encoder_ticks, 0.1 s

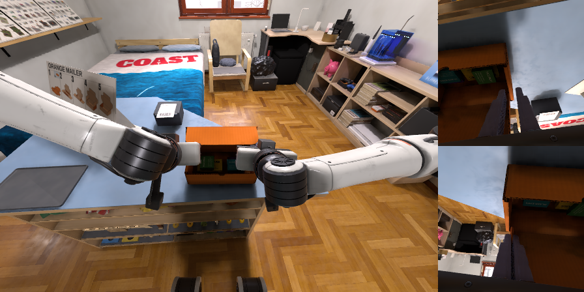R joints 82 34 -97 135 -158 99 103, 489 -109 118, 83 -2 -55, 6 100 4, 2. L joints 120 27 -121 134 -123 73 117, 455 107 116, 65 1 -76, -3 100 -1, 20. Torso joints 261. Base. Head 0 46. Camera 150 0 471, 69 0 -72, 0 -100 0
2979,2440,942,3581,247,3169,3220,2,3410,2360,667,3575,644,2876,3375,20,261,0,0,2048,2049,2572

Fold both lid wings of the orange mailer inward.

2980,2439,945,3578,256,3169,3218,0,3488,2456,666,3567,769,2804,3188,23,260,0,0,2048,2049,2572
